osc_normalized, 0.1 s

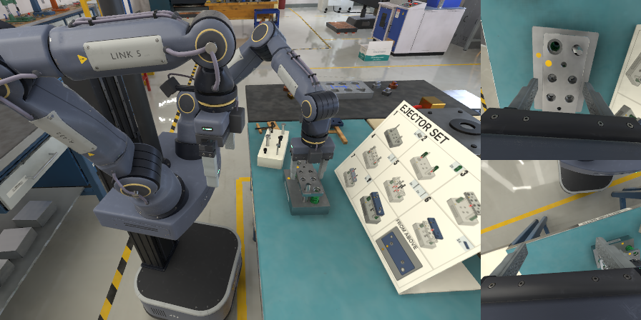R 302 -243 280, 0 0 -100, 0 100 0, 110. L 489 -21 85, 0 0 -100, 97 24 0, 72. Base. Camera 433 -616 589, -19 76 -62, 97 22 -2

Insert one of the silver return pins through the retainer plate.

[0.000, 0.000, 0.000, 0.000, 0.000, 0.000, -1.00, 0.001, 0.000, 0.055, 0.000, 0.000, 0.000, -0.31, 0.000, 0.000, 0.000]
